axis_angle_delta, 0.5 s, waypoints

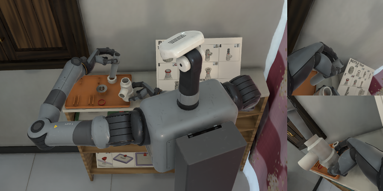R 548 72 60, 19 93 -30, 98 -19 1, 51, tips 17 12 124, 27 80 125, 6 79 125, -14 42 57. L 596 116 285, -17 -95 -27, -98 19 -4, 24, tips 17 -27 123, 25 -67 124, 6 -67 125, -14 -43 56. Base. Camera -551 308 1325, 63 -18 -75, -33 -94 -6

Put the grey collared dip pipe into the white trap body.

right position: 0.0 0.0 0.0; gripper: 3.6; thumb: 0.5 3.8 -1.0; index: -0.1 -1.8 -0.3; middle: -0.1 -1.8 -0.5; ring: 0.0 -0.1 0.0
left position: -4.2 -1.4 0.9; rotation: -0.95 0.31 0.02 17.2; gripper: 0.9; thumb: 0.3 -2.8 -1.0; index: -0.1 1.5 -0.5; middle: 0.0 1.5 -0.6; ring: 0.0 0.0 0.0
base: 0.0 0.0 0.0
